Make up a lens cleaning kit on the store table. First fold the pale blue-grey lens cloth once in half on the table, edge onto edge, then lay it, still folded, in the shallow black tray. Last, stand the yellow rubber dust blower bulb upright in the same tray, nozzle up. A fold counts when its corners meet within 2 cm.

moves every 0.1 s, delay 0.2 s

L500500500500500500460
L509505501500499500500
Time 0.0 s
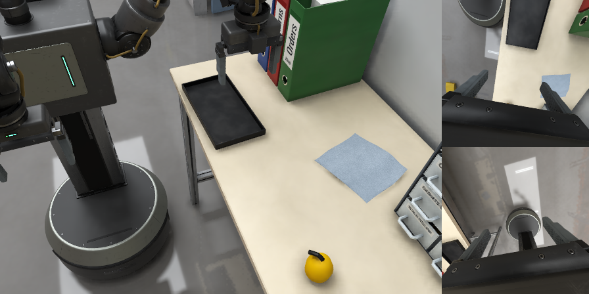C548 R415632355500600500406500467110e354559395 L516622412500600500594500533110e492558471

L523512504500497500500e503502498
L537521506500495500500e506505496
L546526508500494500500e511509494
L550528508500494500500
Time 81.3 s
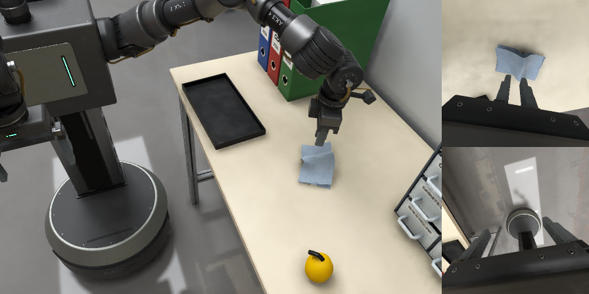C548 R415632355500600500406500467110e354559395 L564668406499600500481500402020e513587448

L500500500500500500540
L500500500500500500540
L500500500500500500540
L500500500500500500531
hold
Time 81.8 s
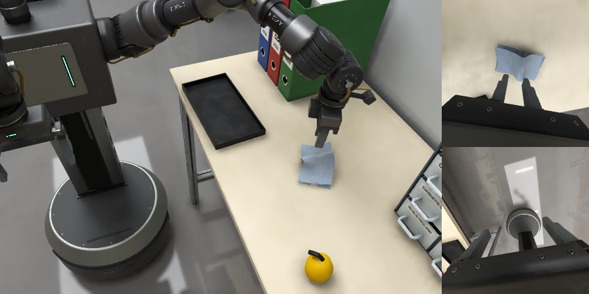C548 R415632355500600500406500467110e354559395 L564668406499600500481500402044e513587447

hold
L494506500500500499500
L485518498
L482532497500501498500
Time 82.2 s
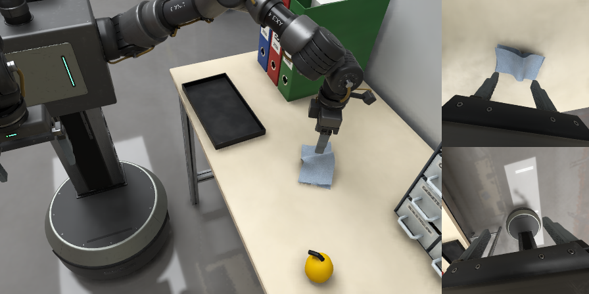C548 R415632355500600500406500467110e354559395 L564669406499600500481500402068e513587448

L488543498
L496546499
L500541500
L500528500
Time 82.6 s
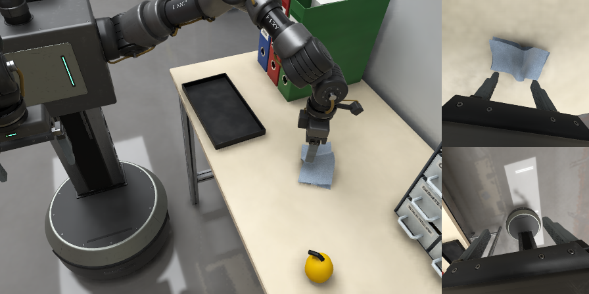C548 R415632355500600500406500467110e354559395 L559679406501600501481501402068e515589451

L499513500499500500500
hold
hold
hold
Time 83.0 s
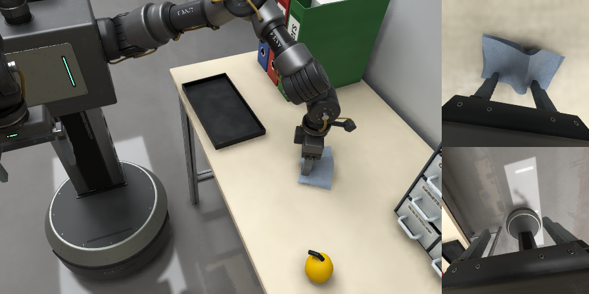C548 R415632355500600500406500467110e354559395 L559690406500600500481500402068e519595451

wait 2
L500500501
hold
L501500501
hold
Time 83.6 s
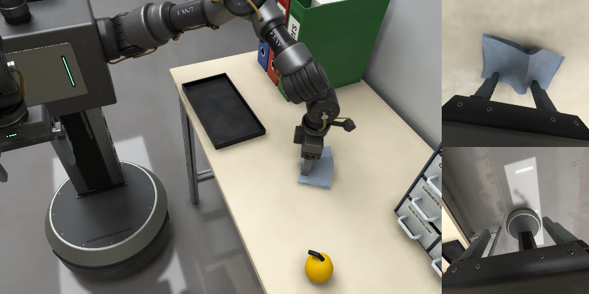C548 R415632355500600500406500467110e354559395 L559690406500600500481500402068e519595451

hold
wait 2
L499502500
L500504500
L500506500
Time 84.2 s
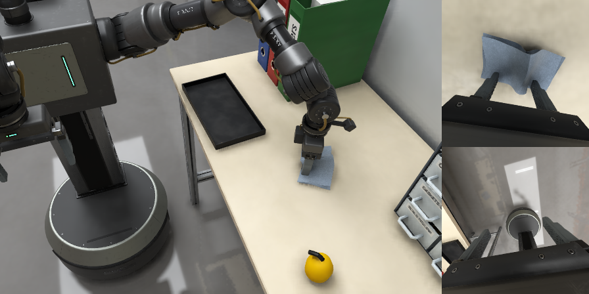C548 R415632355500600500406500467110e354559395 L559690406500600500481500402068e519595451

L500506500
hold
hold
L500506500500500501490
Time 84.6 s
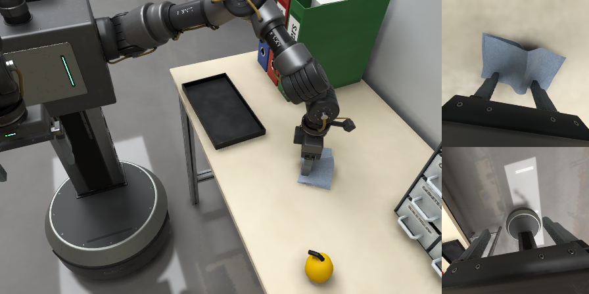C548 R415632355500600500406500467110e354559395 L559691406501600500481500402068e519596451

L500506500500500501490
L500506500500500501490
L500506500500500501490
L500506500500500501490
L500505501500500501490
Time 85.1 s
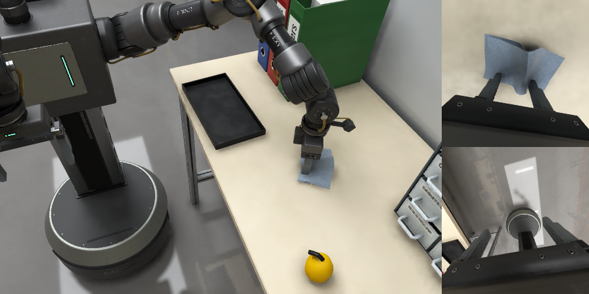C548 R415632355500600500406500467110e354559395 L559691406501600500481500402058e519596451

L500505501500500501490
L501506501500500501490
L500506500500500500490
L500505500500500500490
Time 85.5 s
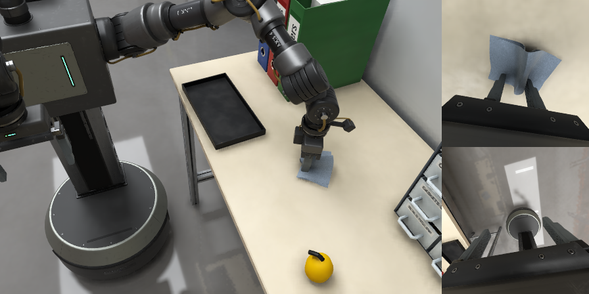C548 R415632355500600500406500467110e354559395 L559691406501600500481500402039e519596451

L500505500500500501490
L501506500500500501490
L501506500500500501490
L500506500500500501490
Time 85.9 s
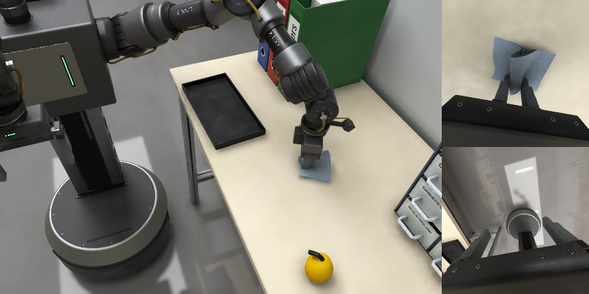C548 R415632355500600500406500467110e354559395 L559691406501600500481500402020e519596451

L500506500500500501492
L501505500500500501493
L501506501500500500494
hold
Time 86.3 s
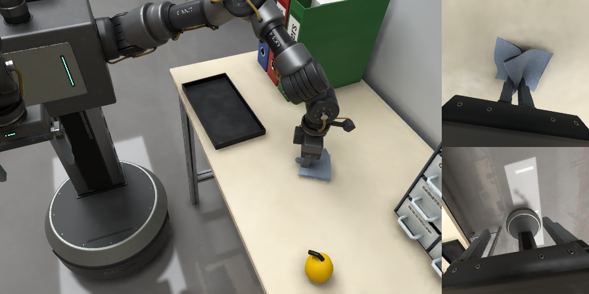C548 R415632355500600500406500467110e354559395 L559691406501600500481500402011e519596451

hold
L501505501
hold
L500506501
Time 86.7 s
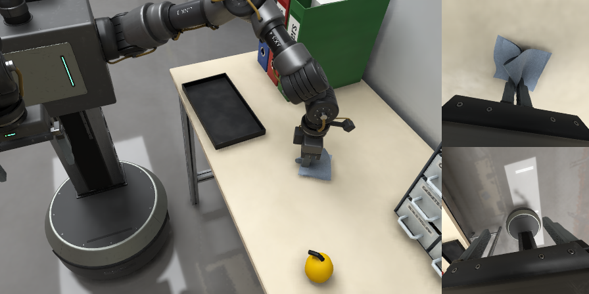C548 R415632355500600500406500467110e354559395 L559691405501600499481500402006e519596451

L500506501
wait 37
L500505501501500501540
L500504501501500501540
L501503501501500501540
L501501501500500501540
L500498501500500501540
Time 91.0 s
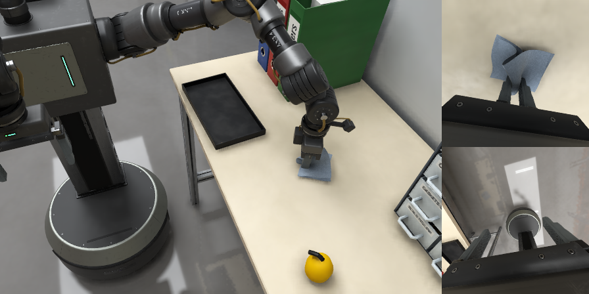C548 R415632355500600500406500467110e354559395 L559691406501600500481500402029e519596451

L500492501500500500540
L500480500500500500535
L500469500
L500459499
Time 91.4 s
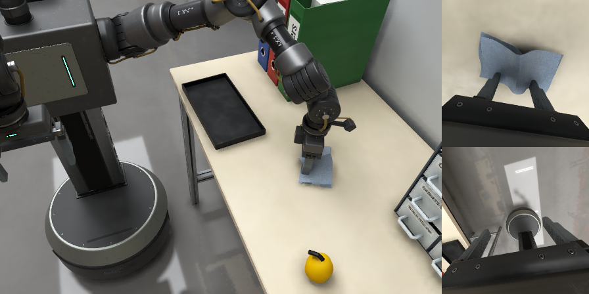C548 R415632355500600500406500467110e354559395 L560689406500600500481500402076e518594451

L500454499
L502454499
L505459498
L512474498501500501500
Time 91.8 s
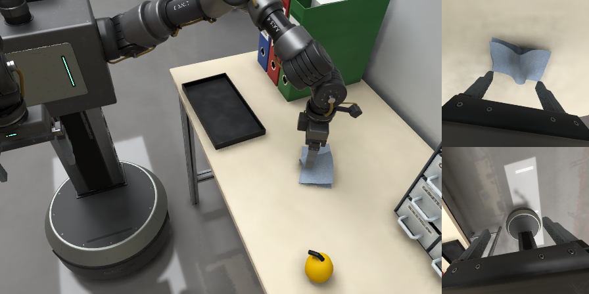C548 R415632355500600500406500467110e354559395 L560676406500600500481500402089e515588451

L517488497
L515498498
hold
hold
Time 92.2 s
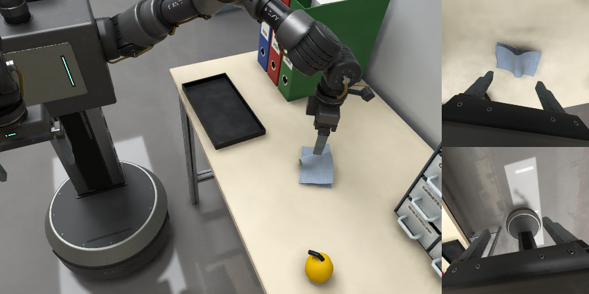C548 R415632355500600500406500467110e354559395 L564665405499600500481500402089e511586445

hold
hold
hold
hold
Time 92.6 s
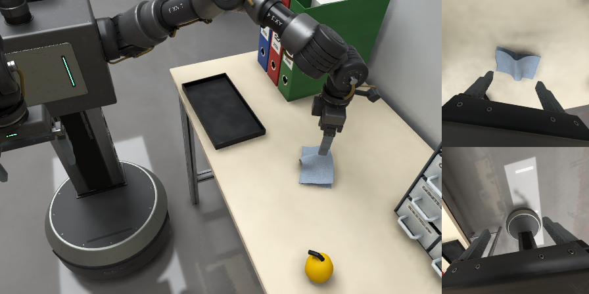C548 R415632355500600500406500467110e354559395 L565665405499600500481500402089e511586445

L500501499
hold
hold
hold
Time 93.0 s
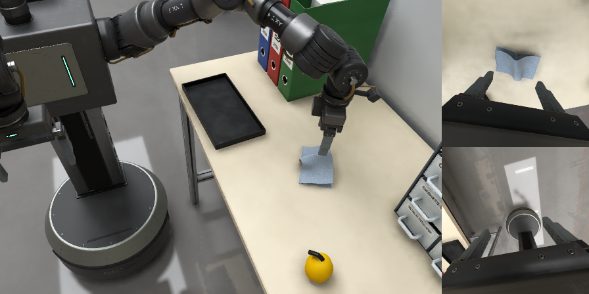C548 R415632355500600500406500467110e354559395 L565665404499600500481500402089e511587445

hold
L492510498500500500465
L484521496
L480533495
L482538496
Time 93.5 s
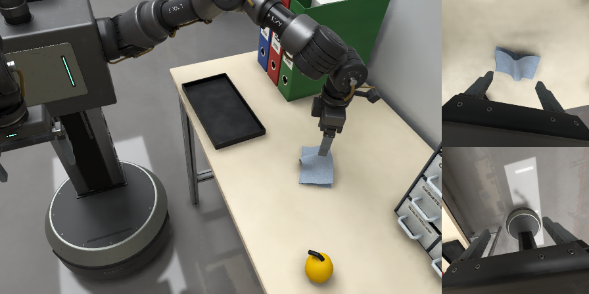C548 R415632355500600500406500467110e354559395 L564667404499600500481500402089e512587446

L488541498
L494539499
L498533500
L499526500
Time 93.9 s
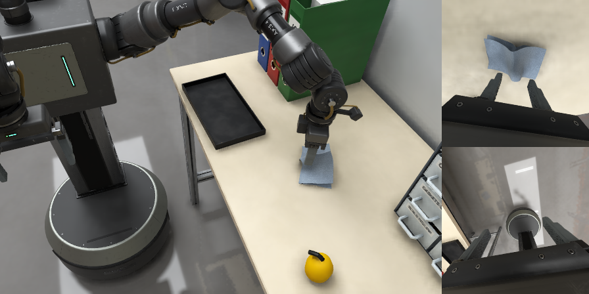C548 R415632355500600500406500467110e354559395 L558680403499600501481501402054e515590448

L500515500
L500506500
L500501500500500499497
L500500500500500500490
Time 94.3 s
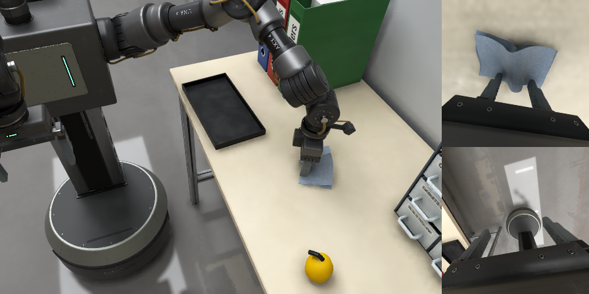C548 R415632355500600500406500467110e354559395 L558690403499600501481501402054e518595448

L500500500500500500490
L500500500500500500490
L500500500500500500509
hold
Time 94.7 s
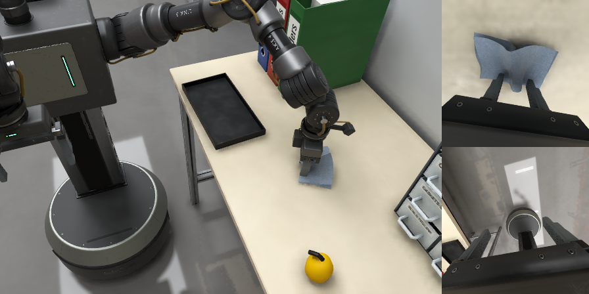C548 R415632355500600500406500467110e354559395 L558690403499600501481501402044e518596448

hold
hold
hold
L499499500
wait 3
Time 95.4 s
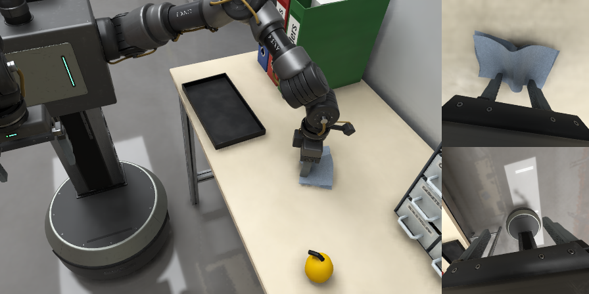C548 R415632355500600500406500467110e354559395 L558690403499600501481500402053e518596448

hold
L500502500
L500504501
L500506501
L499506500
L499506500500500500500
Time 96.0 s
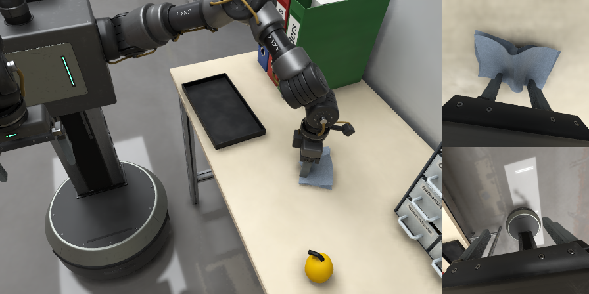C548 R415632355500600500406500467110e354559395 L558691403500600500481500402053e518596448

hold
L500506501
hold
hold
L500506501501500501540
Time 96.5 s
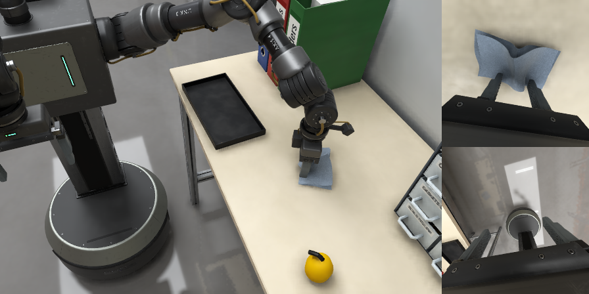C548 R415632355500600500406500467110e354559395 L558691403500600500481500402053e518596448

L500506501501500501540
L500505501501500501540
L500506501500500500540
L500506501501500500528
hold
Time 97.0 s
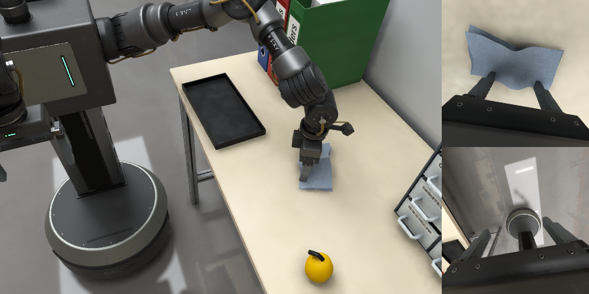C548 R415632355500600500406500467110e354559395 L558691403500600500481500402095e518596449

hold
hold
L501505501
hold
L501506501
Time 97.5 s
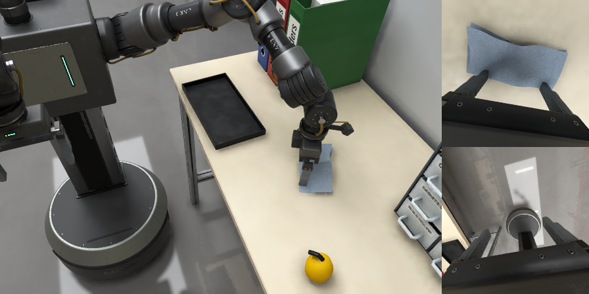C548 R415632355500600500406500467110e354559395 L557691403500600500481500402109e518596449

L500506501
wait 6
L501494501
L502482501501501501500
L502473499
L500472500500500501500
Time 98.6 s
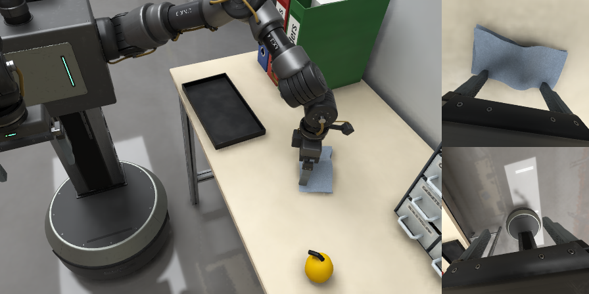C548 R415632355500600500406500467110e354559395 L558689403500600500481500402109e517594449

L499482500
L500492500
hold
hold
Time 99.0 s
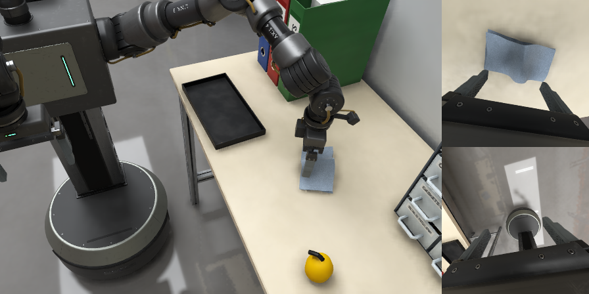C548 R415632355500600500406500467110e354559395 L558681403499600500481500402109e515591448

hold
L497494498500500499460
L496490496500500499460
L496491496500500499460
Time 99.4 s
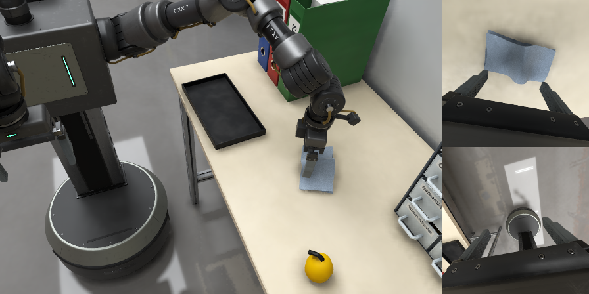C548 R415632355500600500406500467110e354559395 L558681403499600500481500402109e515591448

L498496498500500500460
L499499499500500500460
L500500500500500500460
L500500500500500500460
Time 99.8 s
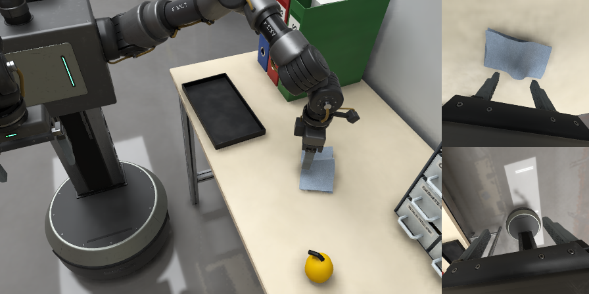C548 R415632355500600500406500467110e354559395 L557679401500600500481500402058e514589448

L500501500500500500471
L500506500
L500513500
L500518500
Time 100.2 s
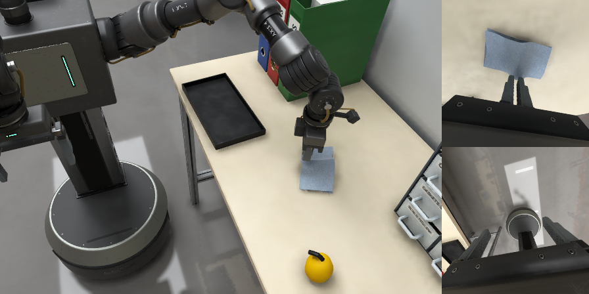C548 R415632355500600500406500467110e354559395 L557679401500600500481500402005e514589448

L500519500
L500517500
L500516500
L499513500
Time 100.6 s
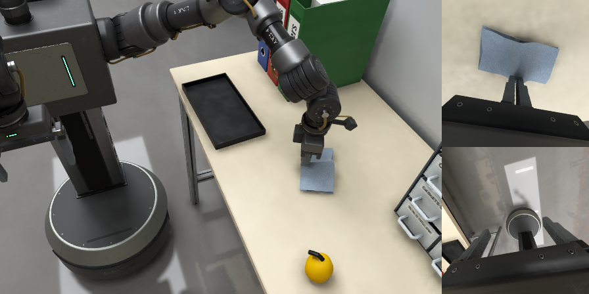C548 R415632355500600500406500467110e354559395 L557686401500600500481500402005e516593448

L499511500
hold
hold
L500500500
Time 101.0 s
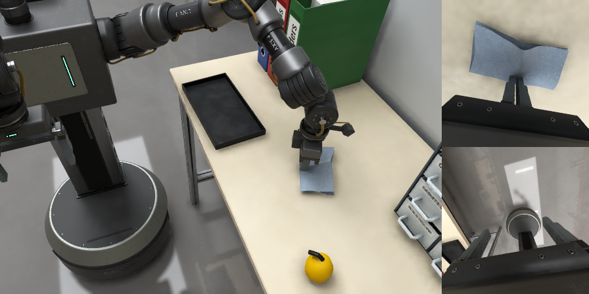C548 R415632355500600500406500467110e354559395 L557690401500600500481500402005e517595447

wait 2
L500501500
L500503500
L500505500
L500506500
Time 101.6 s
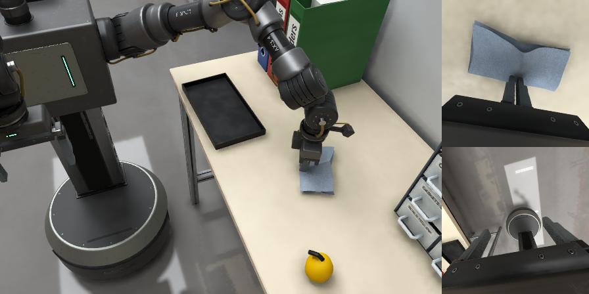C548 R415632355500600500406500467110e354559395 L557691401500600500481500402005e517596447

hold
L500507501
hold
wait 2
L500506501500500501540
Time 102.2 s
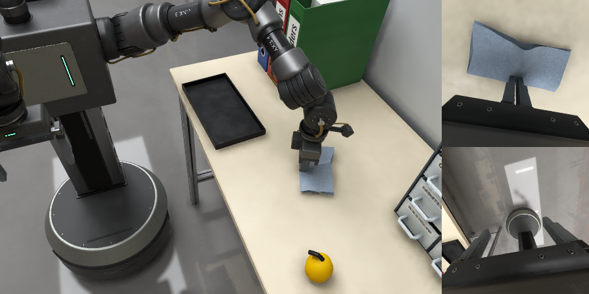C548 R415632356500600500406500467110e354559395 L557691401501600500481500402005e518596447

L500506501500500501540
L500506501501500501540
L500506501501500500540
L500506501501500500540
L500506501500500501540
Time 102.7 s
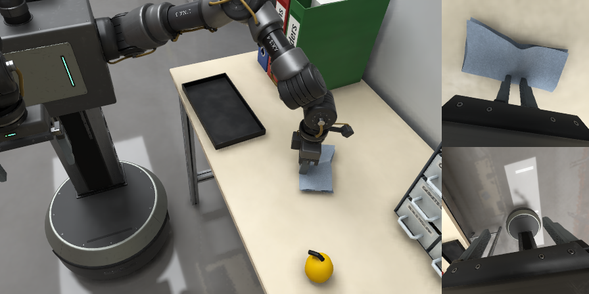C548 R415632355500600500406500467110e354559395 L557691401501600500481500402034e517596447

L500506500500500501540
L501506501501500501540
L501506501501500500533
hold
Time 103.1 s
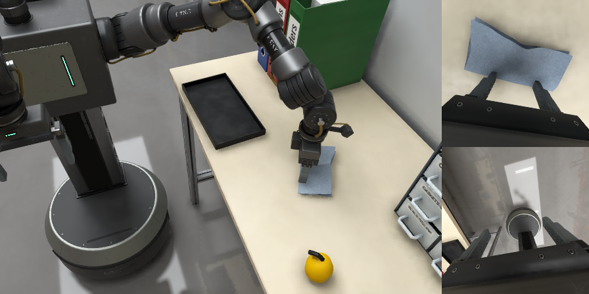C548 R415632355500600500406500467110e354559395 L557691401501600500481500402084e518596448

L500506501
hold
hold
hold
hold
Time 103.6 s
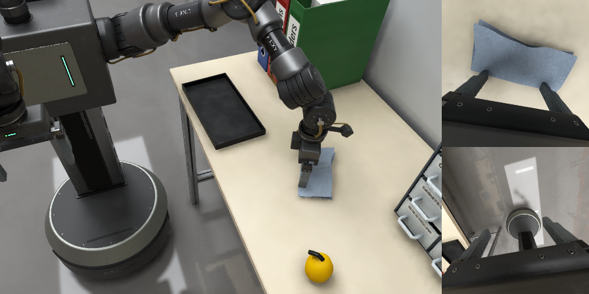C548 R415632355500600500406500467110e354559395 L557691401501600500481500402109e518596448

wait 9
L501493501
L501481501501499502500
L504469500
L506465501
L510470502
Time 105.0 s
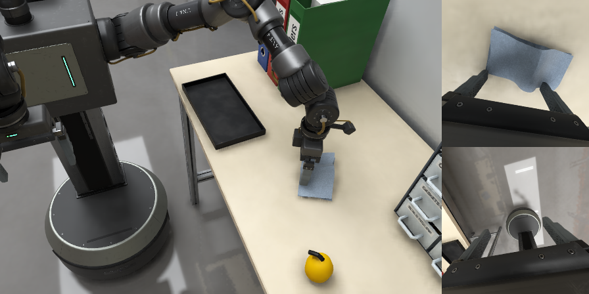C548 R415632355500600500406500467110e354559395 L558686401499600500482500402110e516593448

L513479502
L511490502
hold
hold
